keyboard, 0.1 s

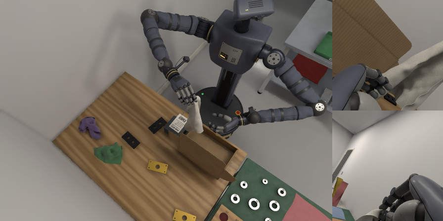R 81 884 489, 49 56 -67, 18 -81 -55, 0, tips 15 43 124, 21 54 126, 3 48 126, -13 47 122, -28 49 109. L 202 1125 497, -89 8 44, 44 0 90, 45, tips 15 -17 125, 21 -77 126, 4 -77 125, -12 -77 122, -28 -79 109. Base. Camera 1386, -4 89 44, 100 5 0

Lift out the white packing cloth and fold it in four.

L> x1
